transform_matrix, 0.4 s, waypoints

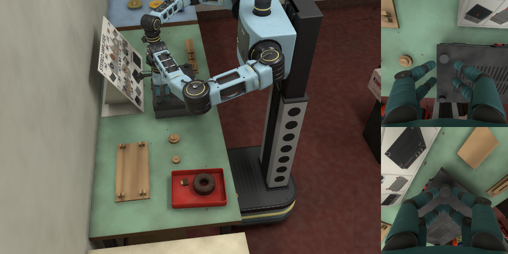R 464 -191 934, -5 7 -100, -79 -61 0, 18, tips 18 -16 131, 19 19 131, -19 4 130, -19 -7 131. L 456 30 952, 0 0 -100, 3 -100 0, 32, tips 19 24 131, 19 -24 131, -19 -23 131, -19 24 131. Base. Camera 428 1248 2030, -5 -68 -73, -99 11 -4
right matrix: 0.606 -0.794 -0.051 0.464 -0.791 -0.608 0.069 -0.191 -0.085 -0.001 -0.996 0.934; gripper: 0.018; thumb: 0.018 -0.016 0.131; index: 0.019 0.019 0.131; middle: -0.019 0.004 0.130; ring: -0.019 -0.007 0.131
left matrix: 1.000 0.031 0.001 0.456 0.031 -1.000 0.001 0.030 0.001 -0.001 -1.000 0.952; gripper: 0.032; thumb: 0.019 0.024 0.131; index: 0.019 -0.024 0.131; middle: -0.019 -0.023 0.131; ring: -0.019 0.024 0.131
base: 0.000 0.000 0.000

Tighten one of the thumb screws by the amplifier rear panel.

right matrix: 0.609 -0.793 -0.008 0.464 -0.793 -0.609 0.017 -0.190 -0.018 -0.004 -1.000 0.933; gripper: 0.003; thumb: 0.018 -0.008 0.128; index: 0.019 0.005 0.126; middle: -0.019 -0.008 0.124; ring: -0.019 0.005 0.125
left matrix: 1.000 0.029 0.001 0.456 0.029 -1.000 0.001 0.030 0.001 -0.001 -1.000 0.952; gripper: 0.031
